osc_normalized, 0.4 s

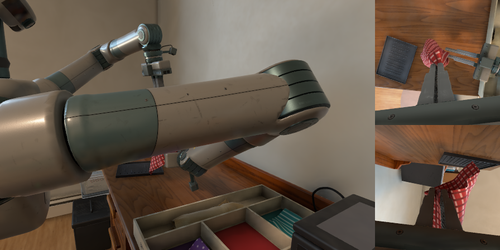R 553 149 137, 24 93 -27, -97 25 1, 13. L 518 184 343, 20 3 -98, 17 -99 0, 2. Base. Camera 158 -584 423, 52 84 -18, 85 -52 2

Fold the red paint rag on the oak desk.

[-0.010, -0.014, 0.004, 0.000, 0.000, 0.000, 0.82, 0.000, 0.000, 0.000, 0.000, 0.000, 0.000, 1.00, 0.000, 0.000, 0.000]
